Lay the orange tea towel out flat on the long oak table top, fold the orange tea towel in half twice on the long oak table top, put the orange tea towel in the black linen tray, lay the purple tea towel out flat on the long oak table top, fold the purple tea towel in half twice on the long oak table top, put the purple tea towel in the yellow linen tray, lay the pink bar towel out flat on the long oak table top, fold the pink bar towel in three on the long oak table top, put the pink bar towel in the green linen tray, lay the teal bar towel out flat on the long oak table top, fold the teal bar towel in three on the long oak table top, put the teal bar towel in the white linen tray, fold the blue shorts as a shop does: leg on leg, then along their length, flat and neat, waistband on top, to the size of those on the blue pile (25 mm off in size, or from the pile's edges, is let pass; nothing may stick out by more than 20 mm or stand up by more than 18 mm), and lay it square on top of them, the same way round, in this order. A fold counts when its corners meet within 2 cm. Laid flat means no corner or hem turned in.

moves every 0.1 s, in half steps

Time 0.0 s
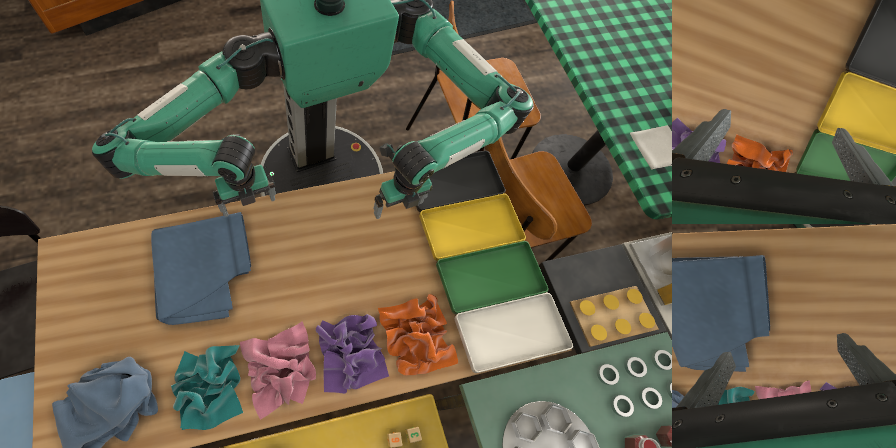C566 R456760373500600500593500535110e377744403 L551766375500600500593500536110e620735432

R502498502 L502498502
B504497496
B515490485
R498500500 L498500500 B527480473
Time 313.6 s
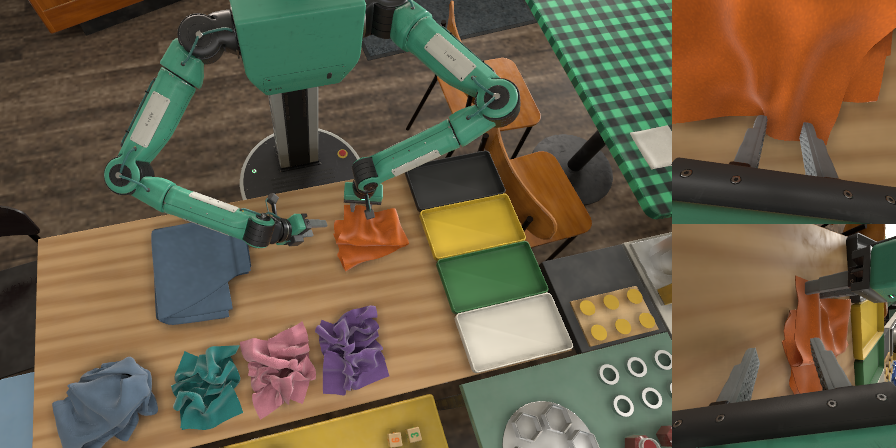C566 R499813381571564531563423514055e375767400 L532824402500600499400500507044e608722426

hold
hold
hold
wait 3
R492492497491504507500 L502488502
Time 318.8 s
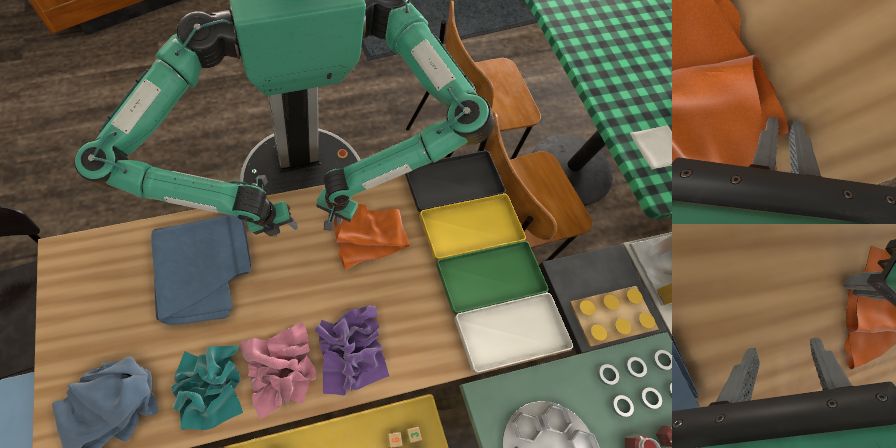C566 R475804376533594508592466521055e368746395 L513824392500600499411500545013e590723414

L500502502500500502497
hold
L502502504500500500497
hold
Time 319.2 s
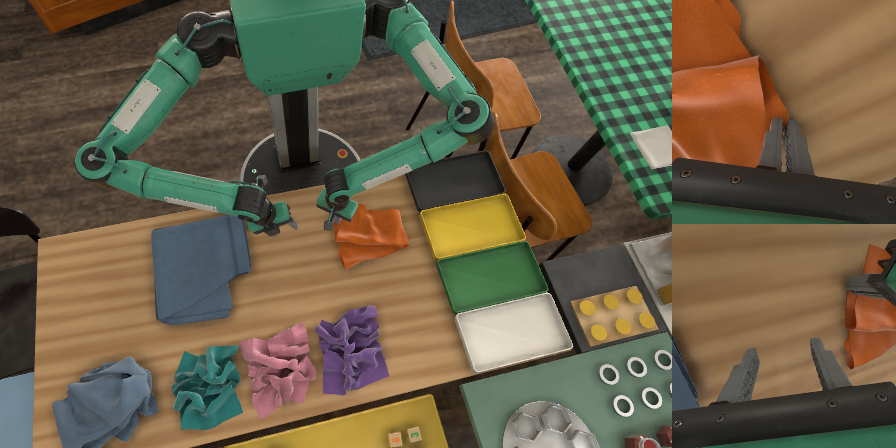C566 R475804376533594508592466521055e368746395 L512824393500600499411500545005e590723415

L500502502502500500497
hold
hold
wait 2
L502502504500500502504
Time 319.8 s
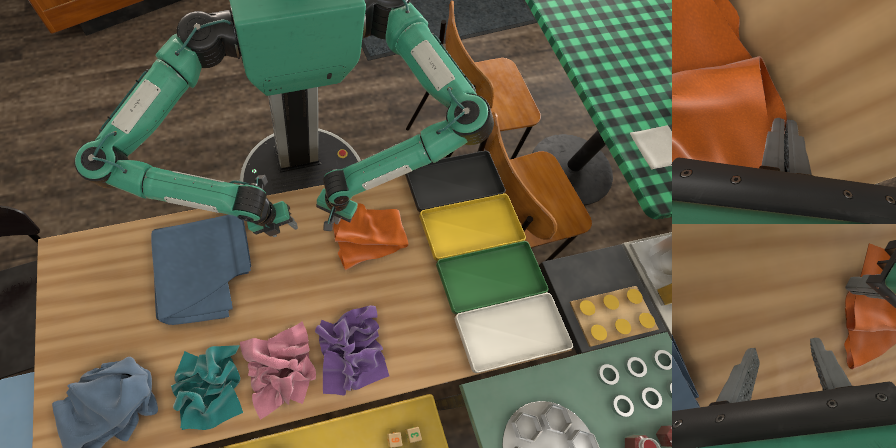C566 R475804376533594508592466521055e368746395 L512824392500600500411500545002e590723414

hold
hold
hold
hold
L508478505500494500500
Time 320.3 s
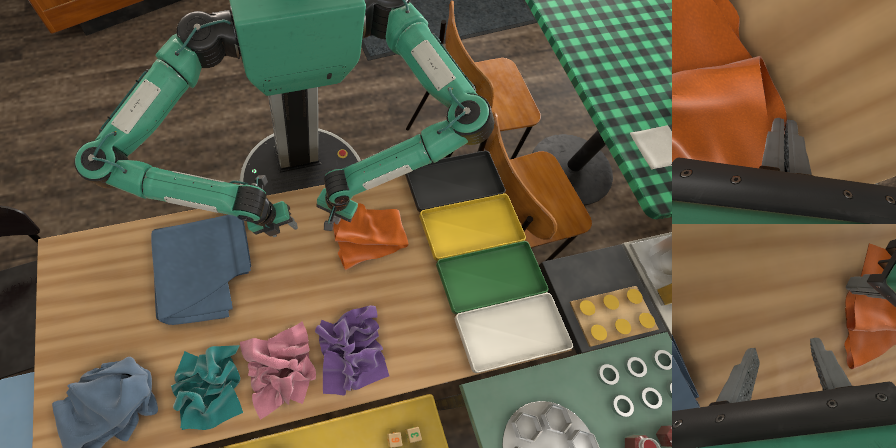C566 R475804376533594508592466521055e368746395 L513824393500600500411500545002e590723415

L515454508500488500500
L519440508500488500500
L520442506500488500500
R510498503500500504500 L525450507500482500500
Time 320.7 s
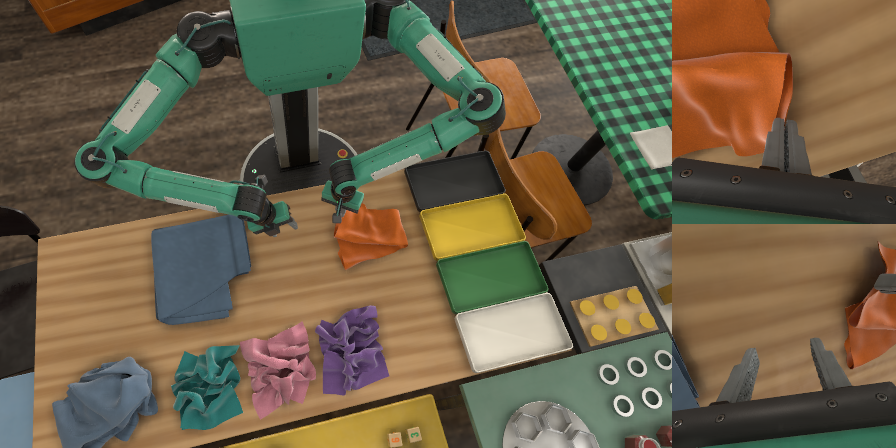C566 R475804376533594508592466521055e368746395 L516812394500600500407500536002e596717418

R518500502497500508500 L531456509500478500500e530468521
R522502502497500510500 L537462510500478500500
R522502504497500510500 L539464512500476500500
R520502502497500510500 L539464512500476500500
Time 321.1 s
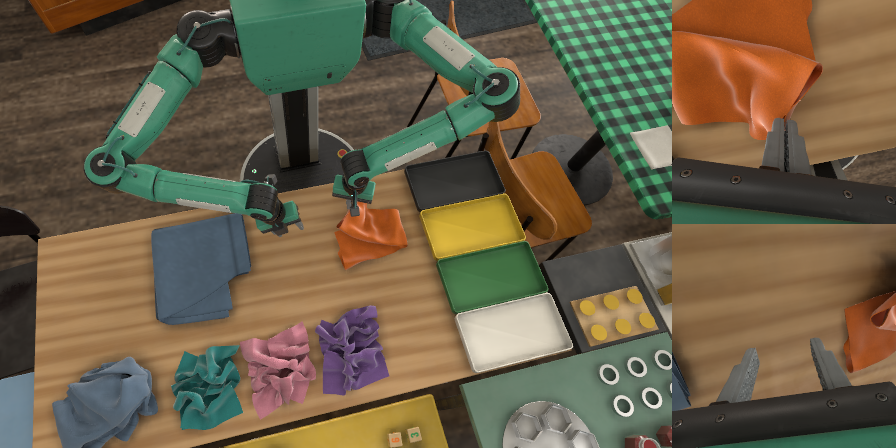C566 R480805376526596506594473522055e374746391 L524804396500600500402500519002e603711423

R520500502497500508500 L537460510500478500500
R518502502497500508500 L535460510500478500500
R518502502497500510500 L535460511500476500500
R520500502499500510500 L535462511500476500500
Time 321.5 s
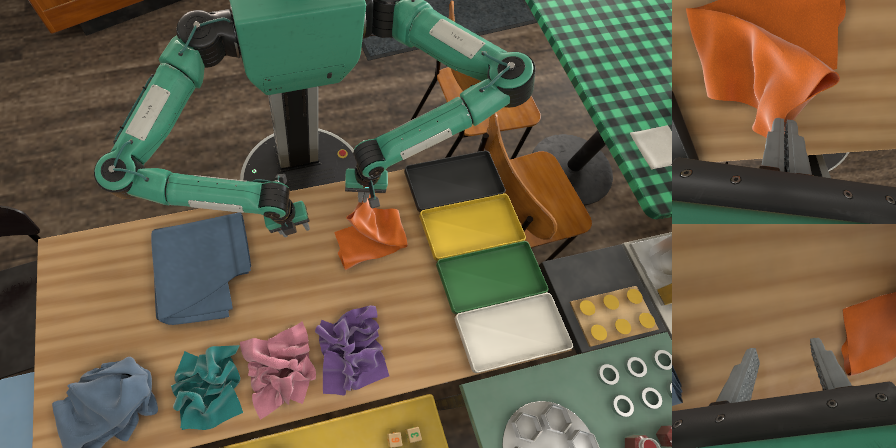C566 R484805376520598505595480522055e380746388 L532796397499600499400499502002e611706430

R522500502499500510500 L537464514502476500500
R536504504497500510500 L543470514502474500500e531480535
R550508505497498510500 L551478515500472498500e534484540
R558510504497500512500 L553482513500472498500e536492544
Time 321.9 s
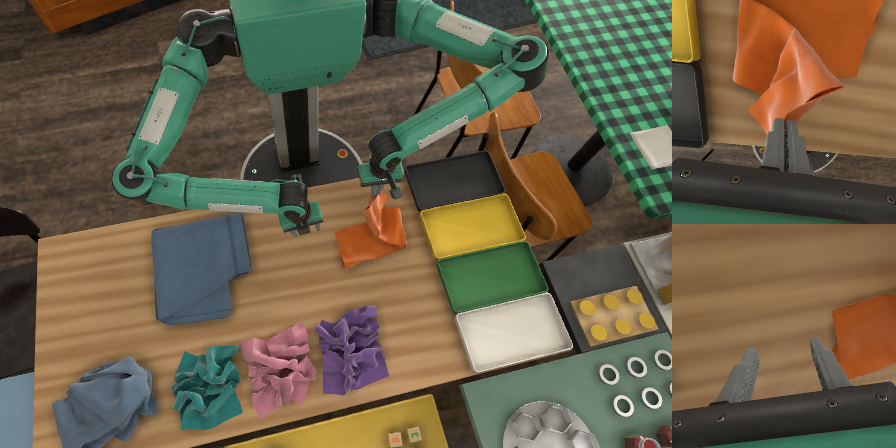C566 R492807376512599503597487523055e391746383 L542790400500600500402500482002e618702438

R558510504497500512500 L553482513500472500500e536496546
R558508502497500512500 L551480513500472500500
R560508502497500510500 L551480513500470500500
R560512504497500510500 L549482513500470500500
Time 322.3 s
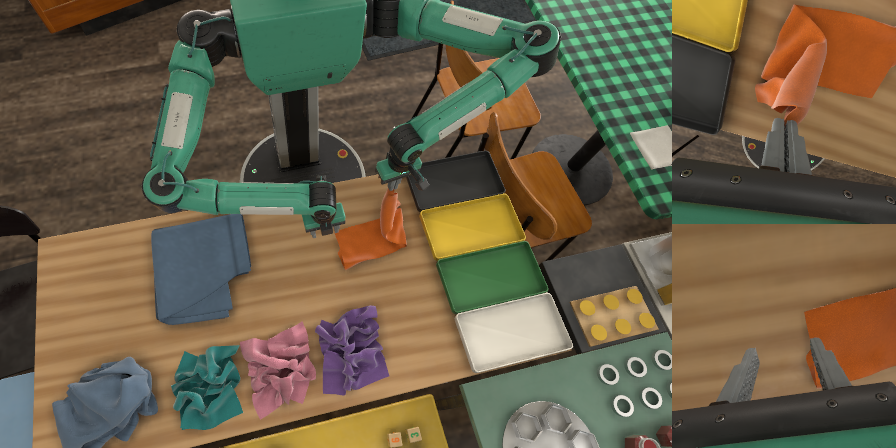C566 R505809376504600502597496523055e409747379 L553787402499600500408499461002e626701449

R556510506495500510500 L545482510500472500500
R534506503497500506500 L527488507500484498500
L510494505
R496498502500500500500
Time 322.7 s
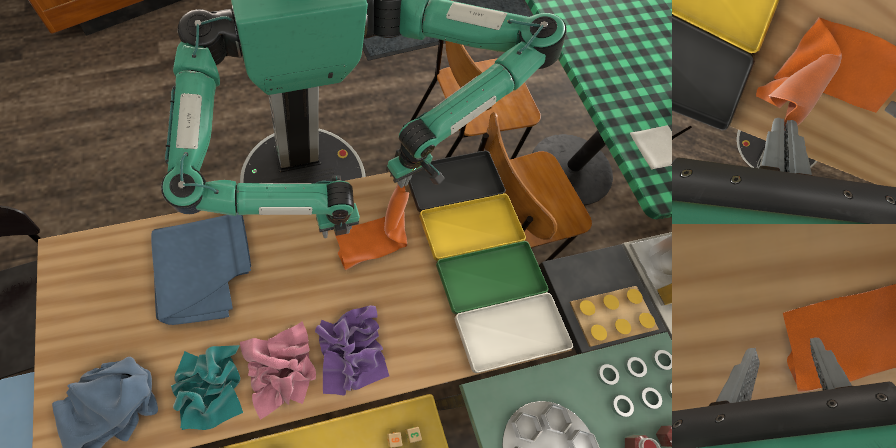C566 R512811376500600500597500523055e419747378 L558785403500600500412500453002e630701455

R496498502 L494498501500500500500
hold
hold
hold
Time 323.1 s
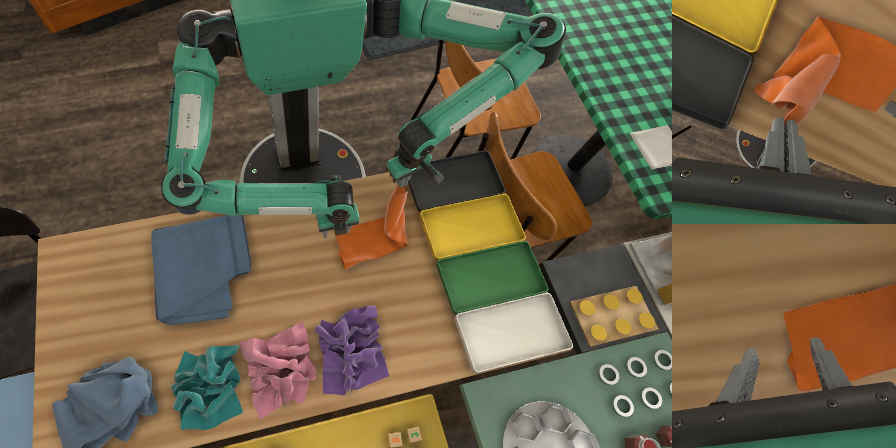C566 R512811377499600500597500523055e419747378 L558785403500600500412499453002e630701455

R515514514500496500495
R531530527500492500500
R541540534500490500500
R537536530498492500500
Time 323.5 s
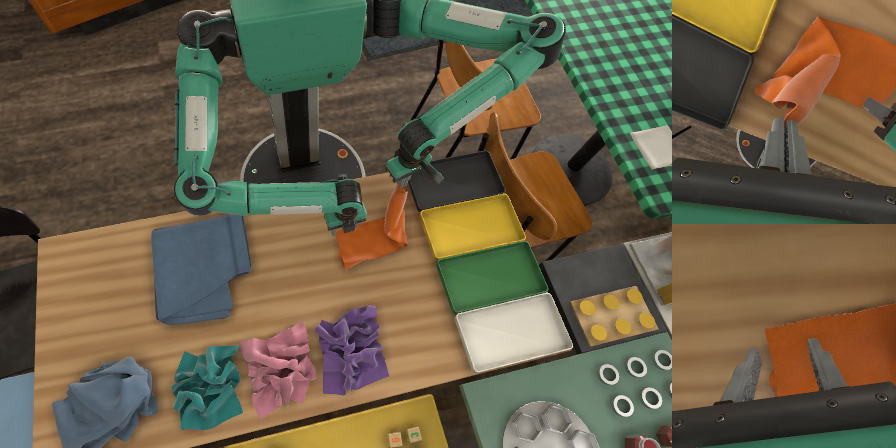C566 R519817382499600500596501528050e425750378 L558785403500600500412499453002e630701455

R522522520
R505506509500498498500
hold
hold
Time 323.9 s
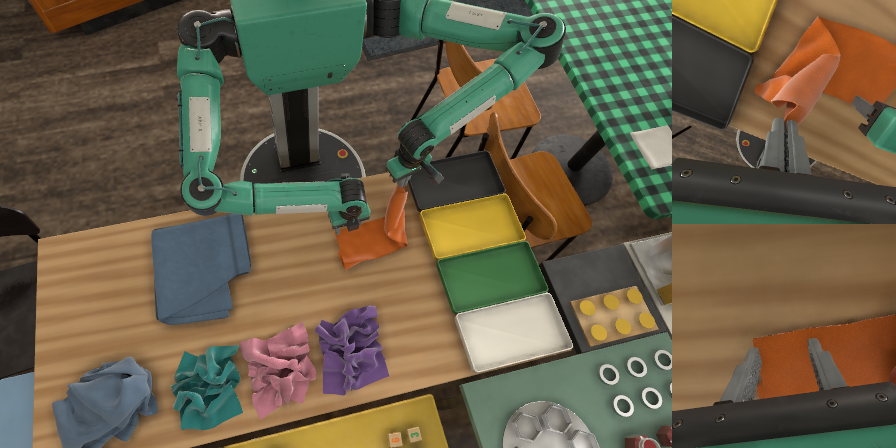C566 R520819383500600500595500530050e428752379 L558785403500600500412499453002e630701455

hold
hold
R498508500
R498518502
R498524502
